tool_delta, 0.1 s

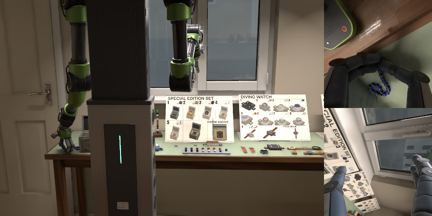R 210 138 1959, 26 36 90, 10 -93 35, 126, tips 0 -75 146, 12 74 147, -12 74 147. L -554 653 1835, 8 99 -7, -73 10 67, 0, tips 0 8 129, 12 -5 130, -12 -8 131. Base. Camera 656, 0 21 98, 100 2 0

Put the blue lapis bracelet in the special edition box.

R500500500500500500500t500500500i500500500m500500500 L511512498500500500500t500499499i500499500m500503499 B500500500
